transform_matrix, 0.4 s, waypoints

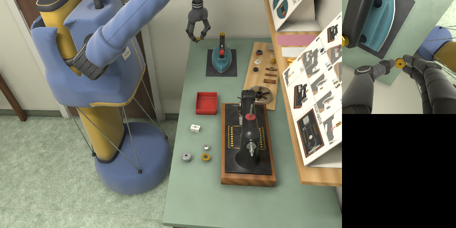R 463 273 914, 0 0 -100, -84 -54 0, 17, tips 0 -20 176, 15 18 178, -15 20 178. Base. Camera 702 -1211 1801, -21 68 -70, 97 21 -9
matrix: 0.543 -0.840 -0.002 0.463 -0.840 -0.543 0.003 0.273 -0.004 0.000 -1.000 0.914; gripper: 0.017; thumb: 0.000 -0.020 0.176; index: 0.015 0.018 0.178; middle: -0.015 0.020 0.178
base: 0.000 0.000 0.000

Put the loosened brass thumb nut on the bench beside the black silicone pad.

matrix: -0.148 -0.989 -0.002 0.459 -0.989 0.148 0.005 0.276 -0.005 0.003 -1.000 0.858; gripper: 0.001; thumb: 0.000 -0.010 0.172; index: 0.015 0.009 0.175; middle: -0.015 0.015 0.176
